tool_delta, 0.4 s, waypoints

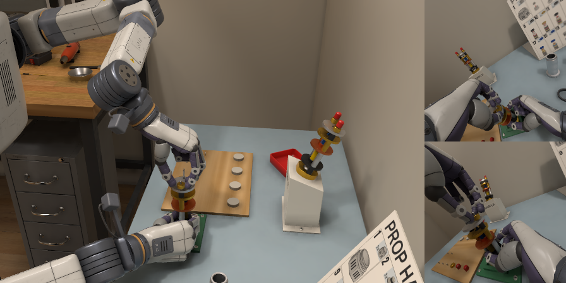R -57 611 745, 15 36 92, 99 -12 -12, 7, tips 22 31 124, 17 63 125, 6 43 72, -10 40 64, -21 39 58. L -59 506 732, 3 100 -2, -100 3 -3, 16, tips 15 -32 124, 24 -63 126, 6 -62 126, -10 -40 66, -21 -39 59. Base. Camera 1475, 0 50 87, 100 -1 0

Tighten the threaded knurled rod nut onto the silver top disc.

R488498505501498502501t493499500i498500500m500500500r500500500l500500499 L501499507500497434490t500496500i500507500m500507500r500500500l500500501 B500500500
